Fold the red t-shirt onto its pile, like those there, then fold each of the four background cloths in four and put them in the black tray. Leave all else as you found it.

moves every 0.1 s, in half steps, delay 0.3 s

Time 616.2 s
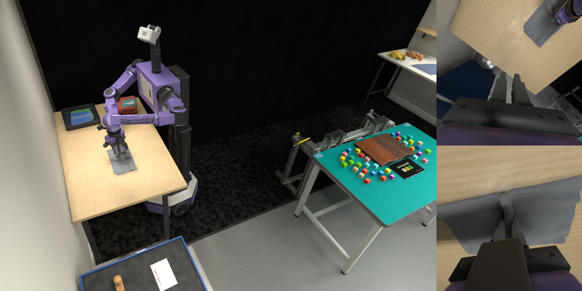C541 R366860606500600500545500411016e339781681 L388780539500600502555499583016e467732567

hold
hold
hold
hold
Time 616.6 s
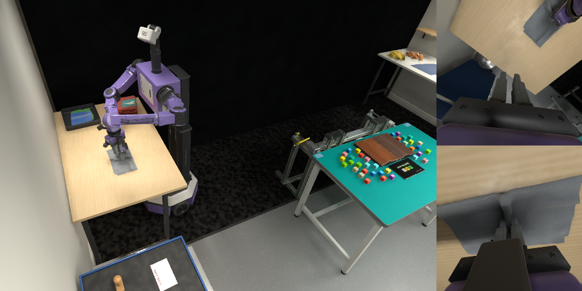C541 R366860606500600500545500411012e339781681 L388780539500600502555499583016e467732567

hold
R500510500500500500494
R500510500500500500494
hold
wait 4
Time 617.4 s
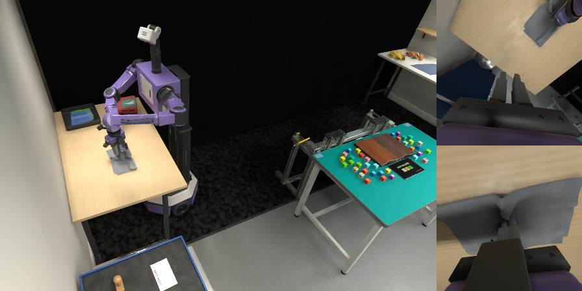C541 R366860606500600500545500411004e339781681 L388780539500600502555499583016e467732567

R498498502
R498486502
R498476502
R500472502
R502472500
R502472500
hold
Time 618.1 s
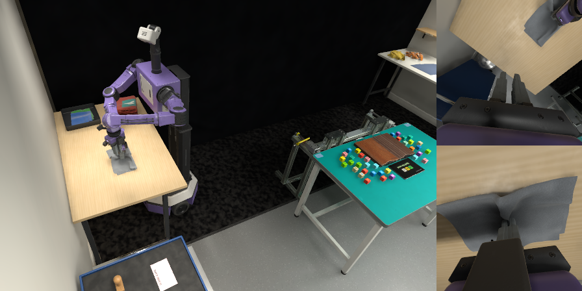C541 R366856607500600500545500411004e337779681 L388780539500600502555498583016e467732567

R500496500
hold
R500504500
hold
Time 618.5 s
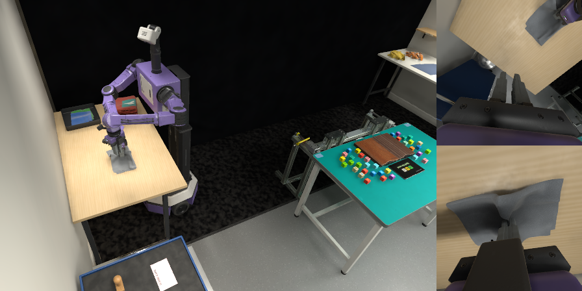C541 R366851607500600500545500411004e336777681 L388780539500600502555499583016e467732567

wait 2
L486512499502502500500
L470520499502502502500
L450532498502502504500
L434542499502502504500
